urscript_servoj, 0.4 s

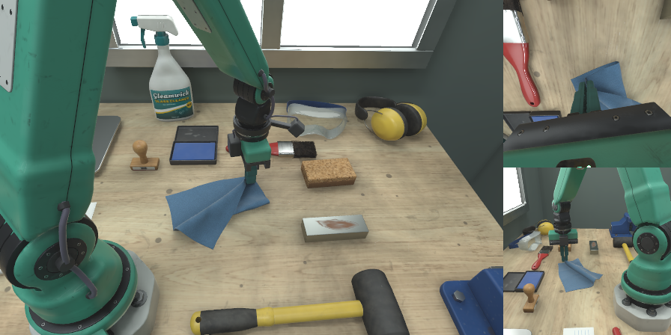R joints -2 22 126 32 36, 357 15 31, 0 0 -100, -55 -84 0, 3. Camera 13 -289 514, 53 47 -70, 68 -74 3
servoj([-0.0419, 0.3818, 2.2050, 0.5573, 0.6243])
rq_move(249)

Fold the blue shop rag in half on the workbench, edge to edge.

servoj([-0.0549, 0.4119, 2.1858, 0.5429, 0.5743])
rq_move(244)
